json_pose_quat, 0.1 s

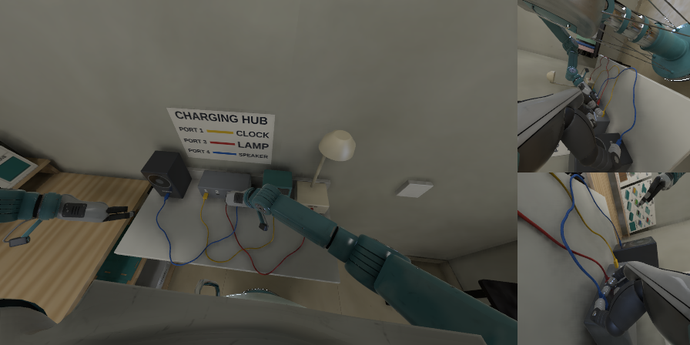R 456 126 30, 50 4 -86, 0 100 5, 2, tips 20 34 106, 19 58 108, 7 45 64. L 311 461 140, 50 -4 -86, 1 100 -4, 40, tips 16 -9 115, 15 -84 116, 6 -44 74. Base. Camera 115 9 632, 63 7 -77, 11 -99 0
{"right": {"position": [0.456, 0.126, 0.030], "rotation": [0.260, 0.007, 0.965, 0.023], "gripper": 0.002, "thumb": [0.020, 0.034, 0.106], "index": [0.019, 0.058, 0.108], "middle": [0.007, 0.045, 0.064]}, "left": {"position": [0.311, 0.461, 0.140], "rotation": [0.261, 0.000, 0.965, -0.021], "gripper": 0.040, "thumb": [0.016, -0.009, 0.115], "index": [0.015, -0.084, 0.116], "middle": [0.006, -0.044, 0.074]}, "base": [0.000, 0.000, 0.000]}

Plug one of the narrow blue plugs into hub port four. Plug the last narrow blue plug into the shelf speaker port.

{"right": {"position": [0.455, 0.125, 0.031], "rotation": [0.260, 0.008, 0.965, 0.022], "gripper": 0.000, "thumb": [0.020, 0.033, 0.106], "index": [0.018, 0.058, 0.108], "middle": [0.007, 0.045, 0.065]}, "left": {"position": [0.312, 0.461, 0.139], "thumb": [0.015, -0.009, 0.115]}}
